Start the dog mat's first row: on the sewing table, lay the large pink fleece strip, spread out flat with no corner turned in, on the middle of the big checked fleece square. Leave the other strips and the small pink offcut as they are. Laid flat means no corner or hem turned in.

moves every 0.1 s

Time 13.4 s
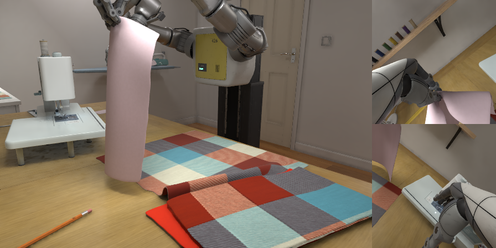C515 R448514513500600500424500435103t509490633i525612635m507613635r489613631e421469604 L461486414494600496581507558000t517456635i526444636m507446636r489449632e538486479

Lt507455474
Lt507455474
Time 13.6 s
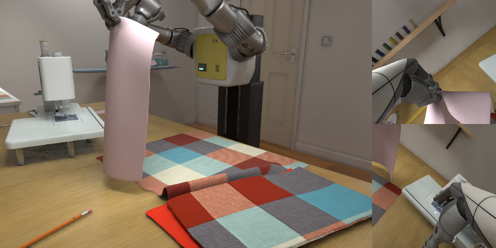C515 R448514513500600500424500435103t509490633i525612635m507613635r489613631e421469604 L461486414494600496581507558000t517456635i526444636m507446636r489449632e538486479

Lt507455474
Lt507455473
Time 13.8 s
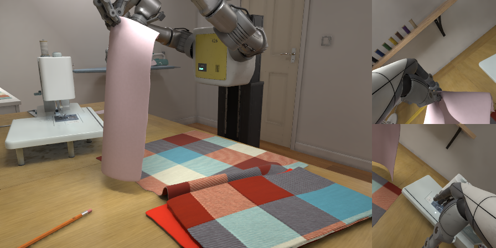C515 R448514513500600500424500435103t509490633i525612635m507613635r489613631e421469604 L461486414494600496581507558000t517456635i526444636m507446636r489449632e538486479

Lt507455473
Lt507455474
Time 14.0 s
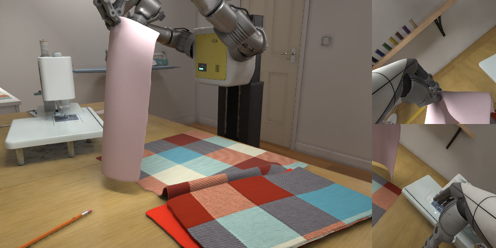C515 R448514513500600500424500435103t509490633i525612635m507613635r489613631e421469604 L461486414494600496581507558000t517456635i526444636m507446636r489449632e538486479

L506501506501500498500t507455474
L512504511502500497500t507455474e509504496
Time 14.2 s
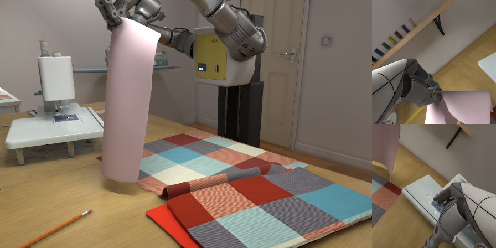C515 R448514513500600500424500435103t509490633i525612635m507613635r489613631e421469604 L462487415496600497582505558000t517456635i526444636m507446636r489449632e539486479

L518507514503500496500t507455473
L523509517504500495500t507455473
